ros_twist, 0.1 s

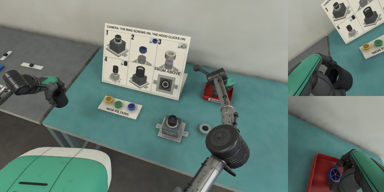R 725 -519 821, 0 -1 -100, 74 -67 0, 18, tips 14 24 124, 15 69 125, 6 45 62, -10 43 56, -22 41 51. L 595 179 972, 0 0 -100, -99 17 0, 49, tips 15 -13 124, 24 -78 125, 7 -77 126, -10 -43 56, -22 -42 51. Camera 30 -218 1636, 64 5 -77, 1 -100 -6

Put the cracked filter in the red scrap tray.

right_twist: {linear: {x: 0.000, y: 0.000, z: 0.000}, angular: {x: 0.00, y: 0.00, z: 0.00}}
right_gripper: {position: 0.017}
right_thumb: {thumb_x: -0.008, thumb_y: -0.080, thumb_z: 0.015}
right_index: {index_x: -0.005, index_y: 0.071, index_z: 0.015}
right_middle: {middle_x: 0.000, middle_y: 0.000, middle_z: 0.000}
right_ring: {ring_x: 0.000, ring_y: 0.000, ring_z: 0.000}
right_little: {little_x: 0.000, little_y: 0.000, little_z: 0.000}
left_twist: {linear: {x: 0.000, y: 0.000, z: 0.000}, angular: {x: 0.00, y: 0.00, z: 0.00}}
left_gripper: {position: 0.034}
left_thumb: {thumb_x: 0.000, thumb_y: 0.000, thumb_z: 0.000}
left_index: {index_x: 0.000, index_y: 0.000, index_z: 0.000}
left_middle: {middle_x: 0.000, middle_y: 0.000, middle_z: 0.000}
left_ring: {ring_x: 0.000, ring_y: 0.000, ring_z: 0.000}
left_little: {little_x: 0.000, little_y: 0.000, little_z: 0.000}
